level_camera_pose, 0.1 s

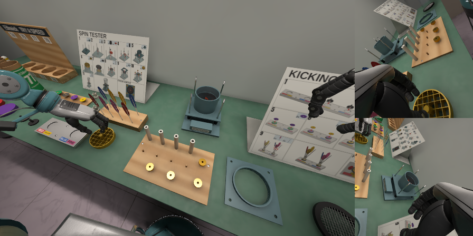R 300 175 149, 0 100 0, -48 0 88, 30, tips 15 25 124, 21 69 125, 4 69 125. L -304 362 253, 0 100 0, -98 0 -22, 29, tips 15 -25 124, 21 -69 125, 4 -69 125. Base. Head 12 49. Camera 427, 0 76 65, 100 0 0
R575544287500600500452500588030t500500500i500500500m500500500 L424590313500600500402500478029t500500500i500500500m500500500 B500500500 E500500

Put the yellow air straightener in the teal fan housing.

L424591313500600500402500478030
